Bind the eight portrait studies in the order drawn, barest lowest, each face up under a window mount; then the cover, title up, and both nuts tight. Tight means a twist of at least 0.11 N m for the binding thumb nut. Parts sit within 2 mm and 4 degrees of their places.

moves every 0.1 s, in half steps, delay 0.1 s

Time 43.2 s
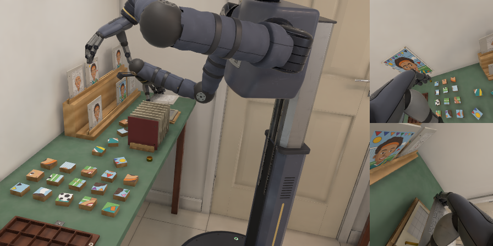C525 R476658635534594495522497598096t516479618i521616618m504610623r488613619l472606601e530626589 L448576507500600500599500515096t515512623i521394624m504394625r487393622l472396602e490534431

hold
hold
R502508502502498508500
R502514502501498512500
R502514500502498508500
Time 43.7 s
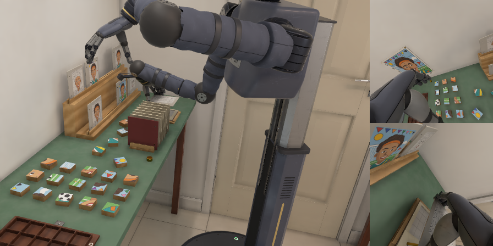C525 R476660636530595496521497598096t516479618i521615618m505610623r488612619l472606601e532627588 L448576507500600500599500515096t515512623i521394624m504394625r487393622l472396602e490534431

R500512500
R500514500500500502500
R500514500
R500510500
hold
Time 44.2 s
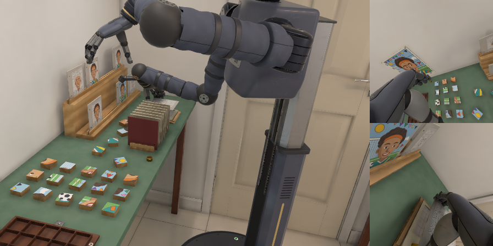C525 R476663636528596497521497598096t516479618i521615618m505610623r488612619l472606601e534627587 L448576507500600500599500515096t515512623i521394624m504394625r487393622l472396602e490534431

hold
hold
R500512500i501497501m499495501r500495502
R500524500
R500530500
R500528500t502502501m500496501
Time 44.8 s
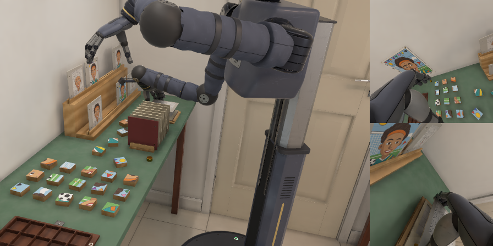C525 R476667636528596497521497598096t516479618i521615618m504610623r488612619l472606601e534627586 L448576507500600500599500515096t515512623i521394624m504394625r487393622l472396602e490534431

R500516500t499501500i500499500m500499500r500499500
Rt499499499i500501499m500501499r500501499
Rt501498499i500503499m500502499r500503498l500502498
Rt500497498i500504498m500503498r500503498l500504497
Rt499496497i500504497m500504497r500504497
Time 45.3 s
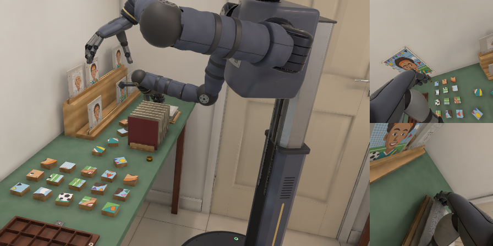C525 R476670636528596497521497598096t517477617i521618617m504612623r487614618l472606601e534627586 L448576507500600500599500515096t515512623i521394624m504394625r487393622l472396602e490534431

Rt497496497i500505496m500508494r500507495l500509493
Ri500502499m500508495
Rt499500500i500499501m500505497
Rl499504496
Rl499504497
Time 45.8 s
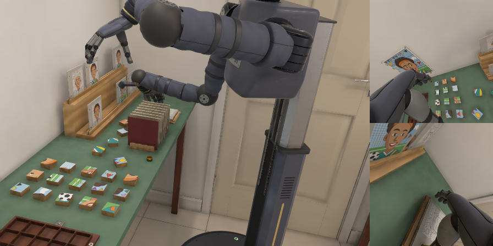C525 R476670636528596497521497598096t515473614i521621615m504621616r487622612l473614595e534627586 L448576507500600500599500515096t515512623i521394624m504394625r487393622l472396602e490534431

hold
hold
R502476500
R502452500
R500436498500500502500
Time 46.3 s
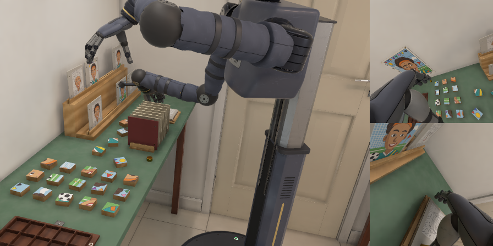C525 R476666636528596497521497598096t515473614i521620615m504621616r487622612l472618592e534627586 L448576507500600500599500515096t515512623i521394624m504394625r487393622l472396602e490534431

R500432496500500504500t500499499i500501499m500501499r500501499l500501499
R504446492501498514500
R507466488501496522500t500498499i500502499m500502499l500501499
R509482484503494528500m500501499
R509488482502494534500e557510477
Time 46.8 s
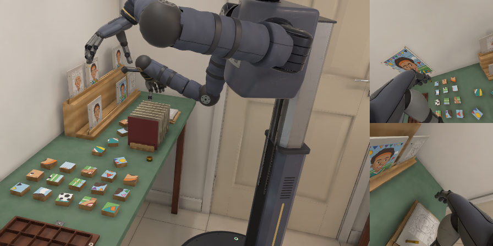C525 R476653634516599498519499598096t515472614i521622614m504622615r487623611l471618591e539628584 L448576507500600500599500515096t515512623i521394624m504394625r487393622l472396602e490534431

R511494481502494536500e565510473
R511494482504494536500e565506471
R511494482504494534500e573502483
R509494480502494534500e580494498
R509496480502494536500e584490506
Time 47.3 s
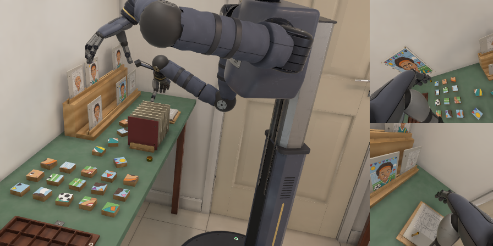C525 R478651629483598501513501599096t515471613i521622614m504623615r487623611l471619591e558629579 L448576507500600500599500515096t515512623i521394624m504394625r487393622l472396602e490534431

R509496482502494536500e586484508
R509496482502494536500e586478510
R509494482504494536500e586474510
R509496482504494536500e582470510
R509496482502494536500e576466510
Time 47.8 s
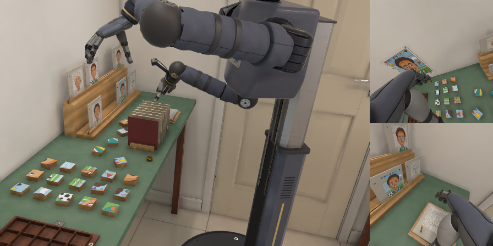C525 R479649624451587502506501600096t515471613i521622614m504623615r487623611l471619591e581623582 L449576507500600500599500515096t515512623i521394624m504394625r487393622l472396602e490534431

R509496482502492536500e570464507
R509498482502492536500e564464505
R507498480500490534500e558464511
R507498480501484530500e549462518
R505496482497478524500e544458538
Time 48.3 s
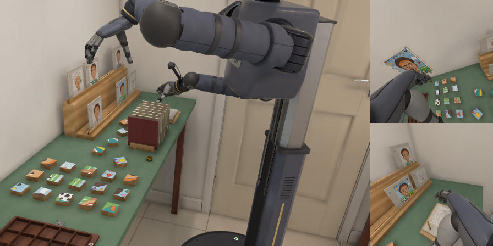C525 R480647619425567498498500600096t515471613i521622614m504623615r487623611l471619591e598613585 L449576507500600500599500515096t515512623i521394624m504394625r487393622l472396602e490534431

R505496484495472520500e537454556
R505496484493468514500e529454565
R505496484494466510500e521454565
R503494486494466508500
R503496486494466508500
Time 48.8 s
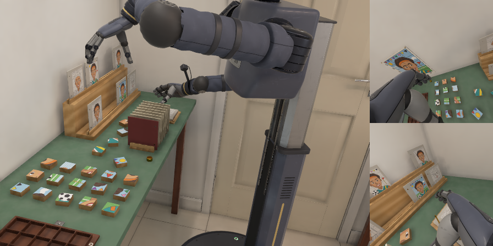C525 R481646613421554473469503595096t515471613i521622614m504623615r487623611l471619591e605601602 L449576507500600500599500515096t515512623i521394624m504394625r487393622l472396602e490534431

R503496486494466508500
R503496486494466508500
R501496486494464508500
R501496486494464508500
R501496484494466508500
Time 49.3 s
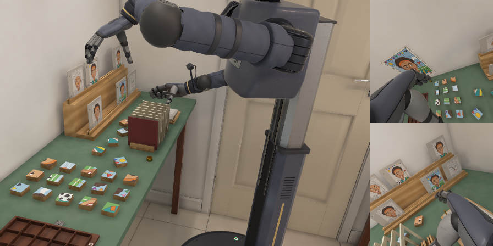C525 R482644608431546445440505580096t515471613i521622614m504623615r487623611l471619591e603592616 L449576507500600500599500515096t515512623i521394624m504394625r487393622l472396602e490534431

R499496484494466508500
R499496484494466508500
R499498484494466508500
R499498484494466508500
R499496482494464508500
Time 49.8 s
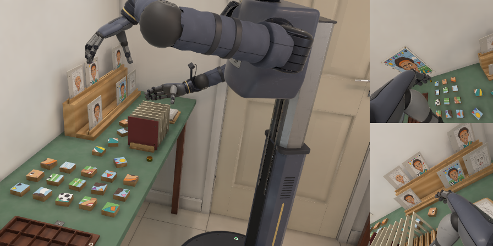C525 R482643603450538422417504556096t515471613i521622614m504623615r487623611l471619591e595587628 L449576507500600500599500515096t515512623i521394624m504394625r487393622l472396602e490534431

R499496482494464508500e461498530
R499498484494466508500
R499498486494472506500
R499498488496478504500
R500498494498488502500
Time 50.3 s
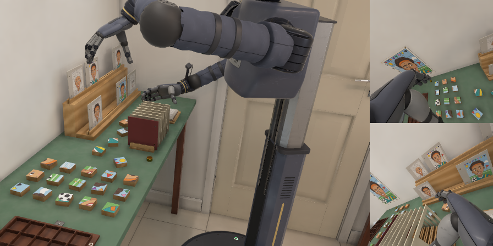C525 R483642598473530408404501528096t515471613i521622614m504623615r487623611l471619591e585587635 L448576507500600500599500515096t515512623i521394624m504394625r487393622l472396602e490534431

R500498498
hold
hold
R497508484
R494516468500498502500
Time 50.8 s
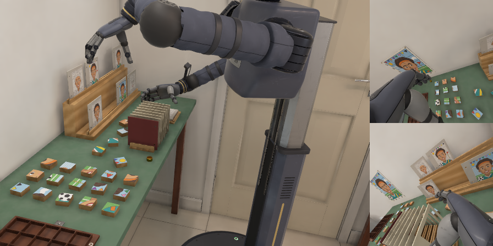C525 R483642597476530407403500525096t515471613i521622614m504623615r487623611l471619591e584588635 L449576507500600500599500515096t515512623i521394624m504394625r487393622l472396602e490534431

R492514464
R494510468
R495506472
R495504478
hold
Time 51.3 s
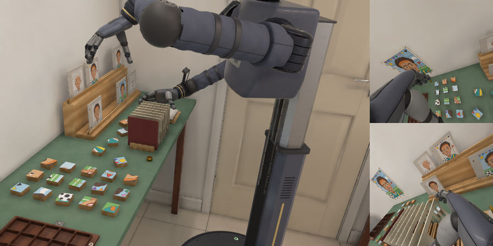C525 R481645588477529407403500524096t515471613i521622614m504623615r487623611l471619591e582592633 L448576507500600500599500515096t515512623i521394624m504394625r487393622l472396602e490534431

hold
R500500500
Rt500505503i500494504m500495503r500495504l500496504
hold
Ri500494504m500495504r500495504l500496504
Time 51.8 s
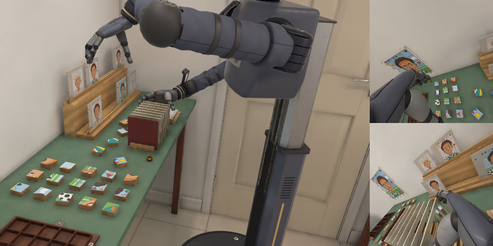C525 R481646587477529407403500524096t515474615i521618617m504619617r487619614l471616594e582592633 L449576507500600500599500515096t515512623i521394624m504394625r487393622l472396602e490534431

Rt500501500i500495503m500496503r500494504l500495504
Rt501497498i500499500m500496503r500494504l500495504
Ri500500499m500495503r500494503l500495504
Ri500501499m500495503r500493503l500495503
Rm500495503r500499500l501496503
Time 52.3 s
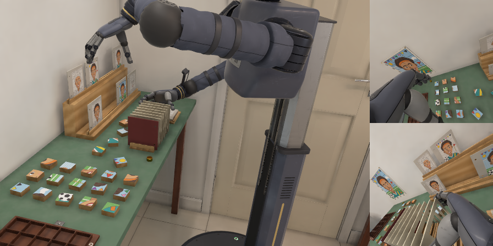C525 R481646587477529407403499524096t515472614i521616617m504612622r488612619l471608600e582592633 L448576507500600500599500515096t515512623i521394624m504394625r487393622l472396602e490534431

Ri500502499m500496503l501494504
Rm500495503l500496502
Rt500502501i499500500m500499500l500501500
R502498502t500505503i500497502r500499500
R502494506496500500500t500509504i500495502m500499499
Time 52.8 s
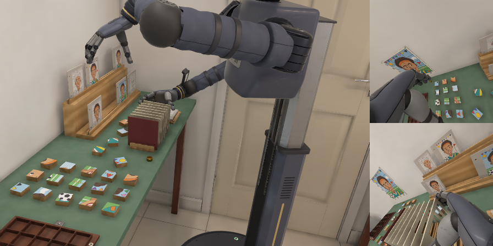C525 R481646587477529407403499524096t515474615i521617617m504610624r488613618l472604603e582592633 L448576507500600500599500515096t515512623i521394624m504394625r487393622l472396602e490534431

R502486506i500495502m500496500r500498501
R500474504t500505502i500495502m500492502r500497501l500501499
R502468506498500500500t499504502i500495503r500496501l500499500
R503468512t497503502r500496501
R507472522500504500500
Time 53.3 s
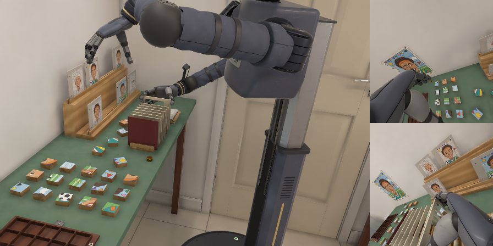C525 R481639590477527407403500524096t516478618i521614619m504609624r487612618l473601604e584588635 L448576507500600500599500515096t515512623i521394624m504394625r487393622l472396602e490534431

R508474532502512498500t497504501r501498501
R508478532504520496500
R507484524504526494500
R505490520506532492500r500496501
R503492518506534492500
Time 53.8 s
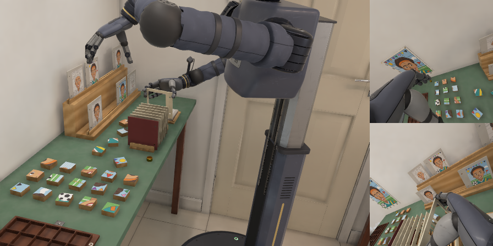C525 R483634598460532414410503543096t515479618i521614619m504609624r488612618l473601604e593582632 L449576507500600500599500515096t515512623i521394624m504394625r487393622l472396602e490534431

R503490516506534492500
R501490516506536492500
R501488516506536492500
R501488516506534492500
R499488516506534492500
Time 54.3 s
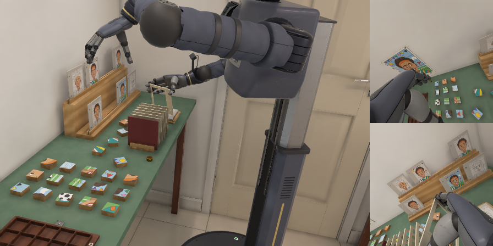C525 R482632603437541434429506570096t515479618i521614619m504609624r487612618l473601604e603583623 L449576507500600500599500515096t515512623i521394624m504394625r487393622l472396602e490534431

R499486514506534492500e517512473
R497486514508534490500e511514477
R497488516508534490500e507524472
R497490516506534492500e501532470
R497492516506534492500
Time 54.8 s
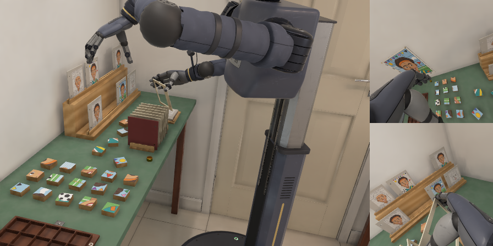C525 R481629608423550460456505590096t516479618i521614619m504609624r487612618l473601604e606588616 L449576507500600500599500515096t515512623i521394624m504394625r487393622l472396602e490534431

R495492516506534492500
R495496516506534492500
R495500516506534490500e474556467
R493502516507534488500e463556474
R491504518507530482500e455554484
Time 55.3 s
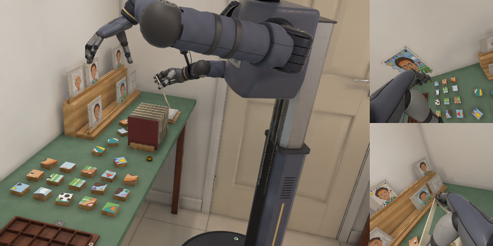C525 R480628614420559489487501599096t516479618i521614619m504609624r487612618l473601604e601602607 L449576507500600500599500515096t515512623i521394624m504394625r487393622l472396602e490534431

R491510520505524476500e446546499
R493514522501518472500e441536515
R493516522498512468500e439528527
R491518522498508466500e434522531
R491520522498508464500e433518529
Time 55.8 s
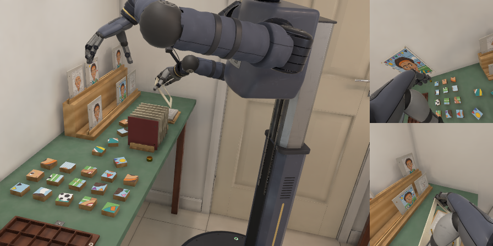C525 R478633620438578501503501600096t516479618i521614619m504609624r487612618l473601604e585611610 L449576507500600500599500515096t515512623i521394624m504394625r487393622l472396602e490534431

R491522520498508464500e433516525
R493526520498506464500e433512523
R493528520496506464500e433510521
R491526522496506464500
R491528522498506464500
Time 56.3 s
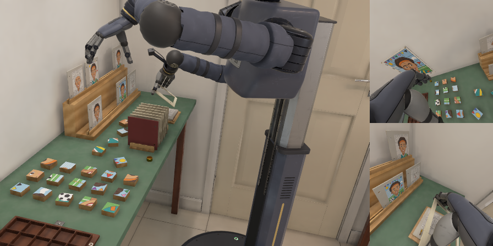C525 R477640626467594502510502599096t516479618i521614619m504609624r487612618l473601604e567615616 L449576507500600500599500515096t515512623i521394624m504394625r487393622l472396602e490534431

R491530520498506464500
R491528520496506464500
R491528522496508464500
R485520523499506472500e444526465
R487514519501504480500e448566379
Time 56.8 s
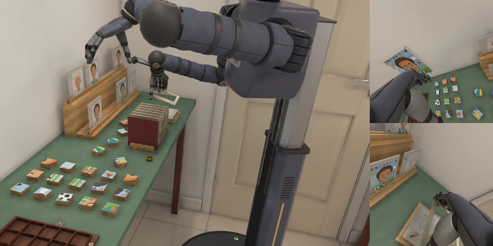C525 R475648632499600501517500599096t516479618i521614619m504609624r487612618l473602604e550618615 L448576507500600500599500515096t515512623i521394624m504394625r487393622l472396602e490534431

R500518506499504480500e451564359
R506520500497504478500e458530416
R500522510499504478500e459506468
R495528518499504474500e457500484
R495530516499504478500e463500484
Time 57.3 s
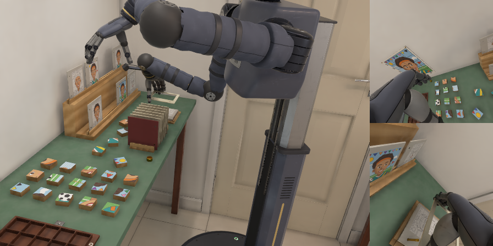C525 R475654635520598498520498598096t516479618i521614619m504609624r487612618l473602604e538626595 L449576507500600500599500515096t515512623i521394624m504394625r487393622l472396602e490534431

R498526508501502488500e479502483
R500516500500502494500e491502486
hold
R500500500
hold
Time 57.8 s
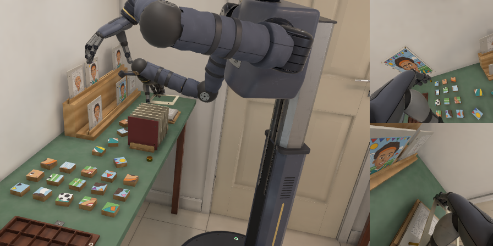C525 R475657636526596497522497598096t516479618i521614619m504609624r487612618l473602603e534626592 L449576507500600500599500515096t515512623i521394624m504394625r487393622l472396602e490534431

hold
hold
R500502500502498506500
R500506500502498510500e511506482
R502506500500500510500
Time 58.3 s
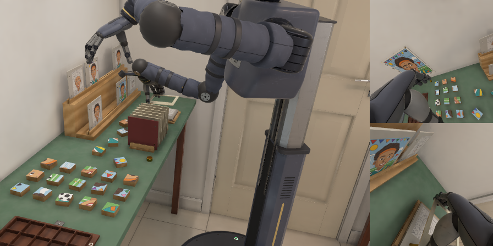C525 R475658636523597498521497598096t516479618i521614619m504609624r487612618l473602603e536627591 L448576507500600500599500515096t515512623i521394624m504394625r487393622l472396602e490534431

R500506502502500510500
R500510502502500506500
R500514500
R500514498
R500514498
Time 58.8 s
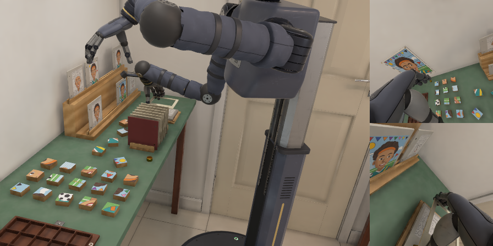C525 R475661636518598498521498598096t515479618i521614619m504609624r487612618l473602603e537627589 L448576507500600500599500515096t515512623i521394624m504394625r487393622l472396602e490534431

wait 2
R500500500
hold
R500502500
R500514500
R500524500
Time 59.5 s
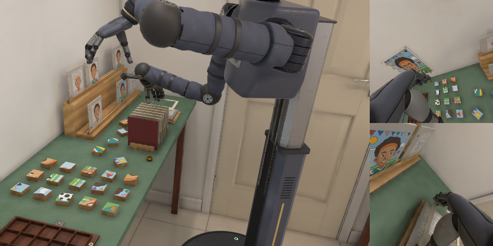C525 R475664636518598498521498598096t515479618i521614619m504609624r487612618l473603603e538627589 L449576507500600500599500515096t515512623i521394624m504394625r487393622l472396602e490534431

R502530500
R500528500t502502501i499496501m501494501r501497501
R500518500t499501501i500499501m500498501r500499500l500501500
Rt499499500i500501500m500501500r500501499
Rt500498499i500502499m500502499r500503498l500501499
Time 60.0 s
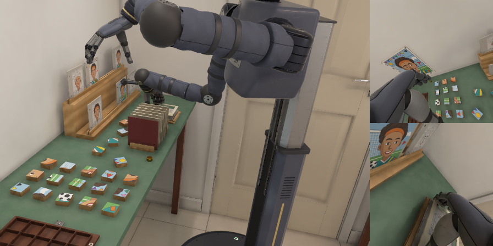C525 R475669636518598498521498598096t516477617i521615619m504610624r487613618l473603603e538628588 L449576507500600500599500515096t515512623i521394624m504394625r487393622l472396602e490534431

Rt502497498i500503498m500503498r500504498l500503498
Rt499496497i500504496m500504497r500504497l500504498
Rt497495496i500506495m500511492r500506496l500512491
Rt498499498i500502498m500509493l500511491
Rt500501500m500505496l499509492
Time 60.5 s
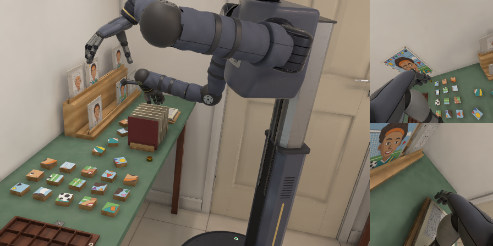C525 R475669636518598498521498598096t514471613i521621614m504620617r487620613l473614595e538628588 L448576507500600500599500515096t515512623i521394624m504394625r487393622l472396602e490534431

hold
Rr500501500
Rl500500501
hold
Rl500500501
hold
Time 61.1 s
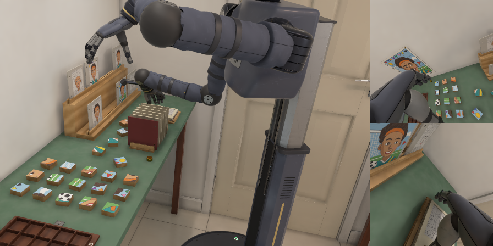C525 R475669636518598498521498598096t515473614i521620615m504621616r487621613l472617592e538628588 L448576507500600500599500515096t515512623i521394624m504394625r487393622l472396602e490534431

hold
R500478500l500501499
R500454500
R500436502500500502500
R500434506502500506500t500501501i500499501m500499501r500498501l500499500
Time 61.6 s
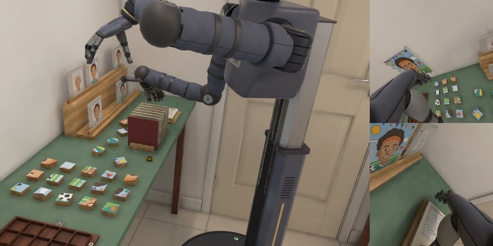C525 R475663636518598498521498598096t515473614i521620615m504621616r487621613l472617593e537627589 L448576507500600500599500515096t515512623i521394624m504394625r487393622l472396602e490534431

R495448514503500514500t500503502i501500500m500499500
R493468520505500520500t500501501i500499501m500499501
R491484526507500528500t500503501l499502498
R489494529506500532500t500506503i500497502m500499501e530504501
R488498531508500534500t500499499i500500501m501500500e534504504
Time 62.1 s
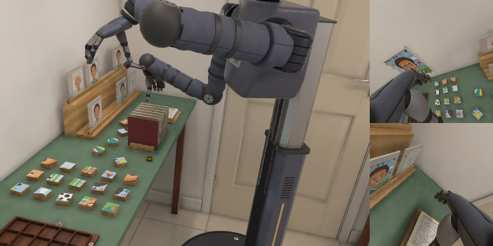C525 R472653641499600502522498598096t515476616i521619616m504620617r487620613l473613596e541628589 L448576507500600500599500515096t515512623i521394624m504394625r487393622l472396602e490534431

R486496533508500534500e538500510
R488498531508500534500t500496498e543496518
R488498531508500536500e541498512
R488498531508502536500m499500500e536500502
R488498531508502534500e536496508
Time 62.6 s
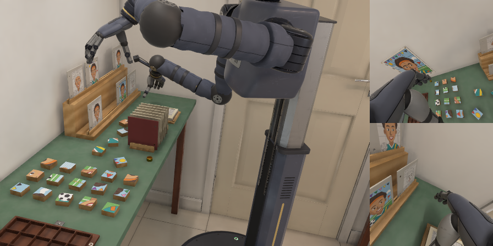C525 R467652650467594510522498597096t515475615i521619617m505620617r487620613l472613596e552628592 L449576507500600500599500515096t515512623i521394624m504394625r487393622l472396602e490534431

R487500529508500534500e539492516
R486500531508500534500e536496510
R488500531508500534500
R488500531508500534500
R486500531508500536500e505506474
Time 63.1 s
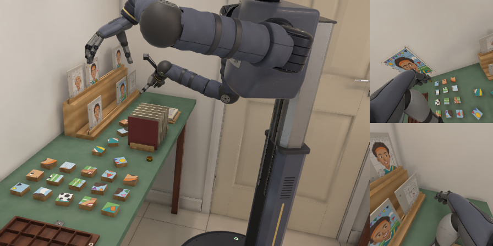C525 R462651659439578516523498597096t515475615i521619617m504620617r487620613l472613596e559627593 L449576507500600500599500515096t515512623i521394624m504394625r487393622l472396602e490534431

R486502531508502534500
R486500531508502534500
R486500531508500534500
R486502531508500534500
R486502531508502534500
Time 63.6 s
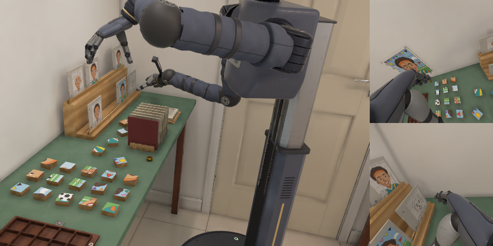C525 R458650668418553521524499597096t515475615i521619617m504620617r487620613l472614595e557628588 L448576507500600500599500515096t515512623i521394624m504394625r487393622l472396602e490534431

R484502531508502536500
R484502531508500534500
R484502531508500534500
R484502531508502534500
R487502525507502528500
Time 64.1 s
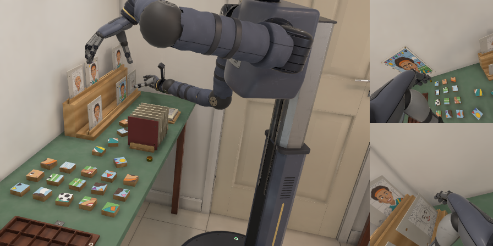C525 R453650677405521524524500597096t515475615i521619617m504620617r487620613l472614595e541629581 L449576507500600500599500515096t515512623i521394624m504394625r487393622l472396602e490534431

R489500518505500522500
R494498510503500512500
R498500504
hold
hold
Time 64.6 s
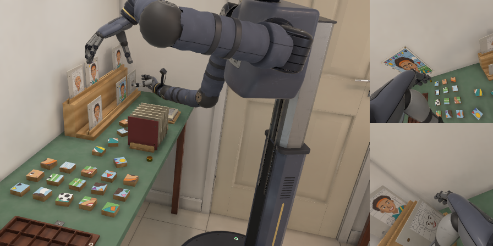C525 R451650681403508525525500597096t515475615i521619617m504620617r487620613l472614595e534628582 L448576507500600500599500515096t515512623i521394624m504394625r487393622l472396602e490534431

R484502501
R470506505
R466506508
R468506508500502500500
R474504507
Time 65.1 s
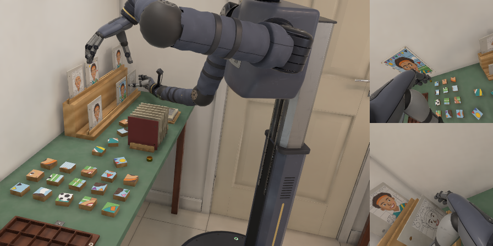C525 R445651682403508525525500597096t515475615i521619617m504620617r487620613l472614595e526626583 L448576507500600500599500515096t515512623i521394624m504394625r487393622l472396602e490534431

R482502503
R490500502
hold
hold
Rt500502502i500493504m500496503r500497503l500496503
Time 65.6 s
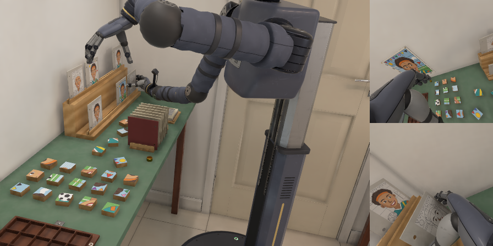C525 R441651683404507525525500597096t515475615i521619617m504620617r487620613l472614595e522625584 L448576507500600500599500515096t515512623i521394624m504394625r487393622l472396602e490534431

Rt500505503i500492505m500495504r500496503l500495504
Ri500492504m500495503r500495503l500491507
R500500500t500504502i500499500m500494503r500494503l499492505
Rt500498499m500495503r500495503
Rm500498502r500501500l500498501
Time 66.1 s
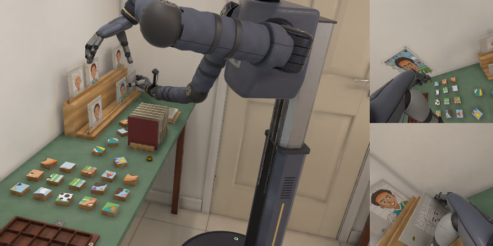C525 R442651683404508526526500597096t515477617i521615619m504613622r487614618l472602604e522625584 L449576507500600500599500515096t515512623i521394624m504394625r487393622l472396602e490534431

Rt500504501i500494503m500501499r501500500l500504498
Rt500509503i500493503m500499499r500498501
Rt500511504i500491503m500497499
Rt500508503i499491503
R504496498502500504500m500496501r500496501
